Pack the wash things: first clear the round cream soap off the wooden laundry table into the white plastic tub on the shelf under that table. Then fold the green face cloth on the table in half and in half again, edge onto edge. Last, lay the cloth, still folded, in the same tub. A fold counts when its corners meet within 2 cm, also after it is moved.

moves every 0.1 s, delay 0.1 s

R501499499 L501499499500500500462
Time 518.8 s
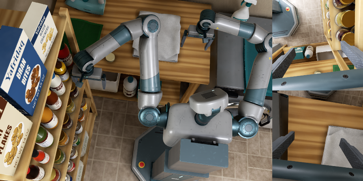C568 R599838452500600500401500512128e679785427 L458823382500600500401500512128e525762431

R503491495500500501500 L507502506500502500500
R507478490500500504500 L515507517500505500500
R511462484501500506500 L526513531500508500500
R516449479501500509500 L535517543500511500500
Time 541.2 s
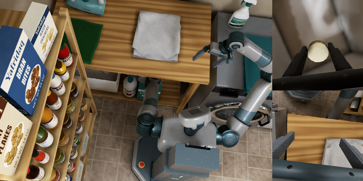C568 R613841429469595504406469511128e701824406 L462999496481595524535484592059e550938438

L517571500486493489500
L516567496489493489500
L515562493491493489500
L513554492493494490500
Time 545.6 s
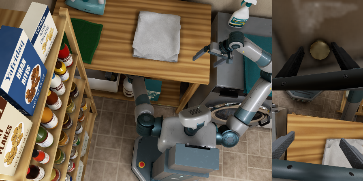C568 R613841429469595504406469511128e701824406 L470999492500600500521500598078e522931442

R501499499 L500498499
hold
Le500507497
Le503513494
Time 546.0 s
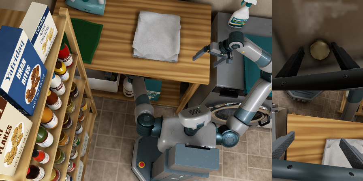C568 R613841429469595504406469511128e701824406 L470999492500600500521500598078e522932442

Le504518491
Le504520490
Le503520489
Le502520488
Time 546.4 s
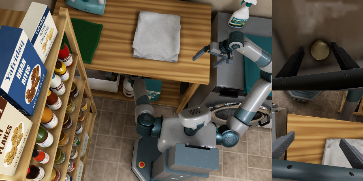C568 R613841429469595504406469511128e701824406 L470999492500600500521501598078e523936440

Le500520488
L500499499e499520487
Le498520487
R500499498 Le496520486
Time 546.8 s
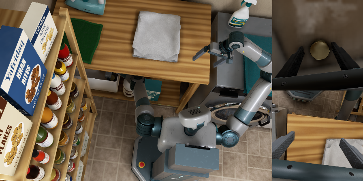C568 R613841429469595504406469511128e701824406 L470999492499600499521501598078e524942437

hold
hold
hold
hold
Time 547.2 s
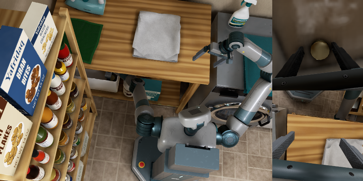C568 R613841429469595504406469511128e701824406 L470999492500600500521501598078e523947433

hold
L500484501
L499469502500502500500e513493505
R501499499 L499450503502503501500e524489511
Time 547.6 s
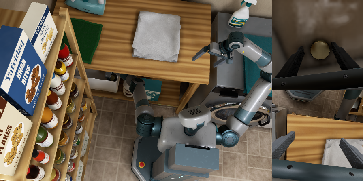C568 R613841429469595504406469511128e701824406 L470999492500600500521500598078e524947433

L498438503504505501500e530487511
L496432503508507503500
L494431503512508504500
L493438502515509506500
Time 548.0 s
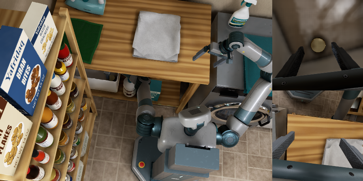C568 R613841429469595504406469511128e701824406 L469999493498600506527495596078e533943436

L492445500518510508500
L492452496519510509500
L492455491519510510500
L492456482518510512500
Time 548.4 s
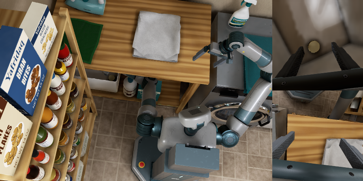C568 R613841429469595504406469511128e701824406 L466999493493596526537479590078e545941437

L492455472517510513500e526516485
L493456460515509513500
L493459449512509512500
L494467440507508511500
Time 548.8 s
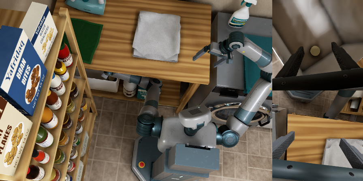C568 R613841429469595504406469511128e701824406 L464993485485588544550468581078e554945432

L495477434502508511500
L495488430497507510500
L495496425492506509500
L495502426490506508500e498515487
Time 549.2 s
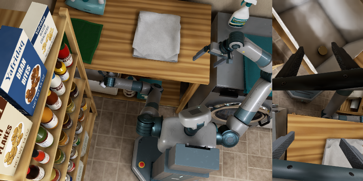C568 R613841429469595504406469511128e701824406 L461986465478584549560472575078e556952426

L495507425488506507500e499502499
L495511425486506506500e500491509
L496513425485507506500e498489511
L496516424484506505500e495492508
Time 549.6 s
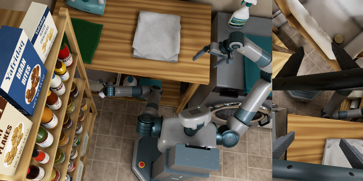C568 R613841429469595504406469511128e701824406 L458988441474588541567487573078e556955423

L496517426484506505500e494500501
L497517432485505504500e493510492
L498515443486505503500
L499511461
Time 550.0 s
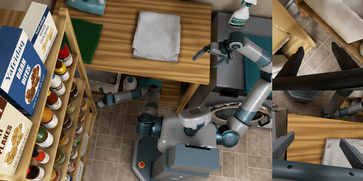C568 R613841429469595504406469511128e701824406 L456993419470591528573502569078e554955424

L499505479
hold
hold
hold
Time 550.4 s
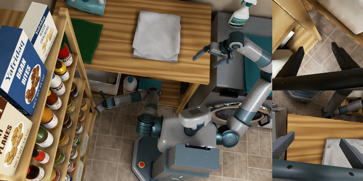C568 R613841429469595504406469511128e701824406 L456995412470592523574507567078e552959421

hold
hold
Le502510490
Le501520479
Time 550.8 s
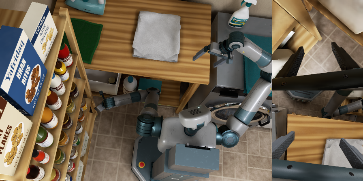C568 R613841429469595504406469511128e701824406 L456995412470592523574507567078e552959421

Le500528469
L500500500500500500500e499530465
Le497530464
Le495529463
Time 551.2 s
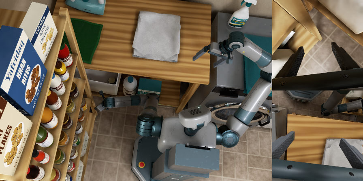C568 R613841429469595504406469511128e701824406 L456995412469592523574508567078e552966413

Le495523470
hold
hold
L500499499
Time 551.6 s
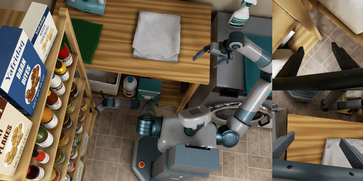C568 R613841429469595504406469511128e701824406 L456995412469592523574508567078e550974404

hold
hold
R500499499
R500497499 L500497500
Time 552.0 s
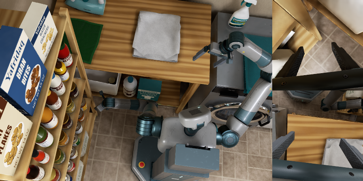C568 R613841429469595504406469511128e701824406 L456995412469592523574508567078e550974403

R500493499e500495501 L500493500e501494500
R500488499e500490501 L500488500e501489500
R500484499e500485501 L500484499e502483499
R500480499e500481501 L500480499e502480499
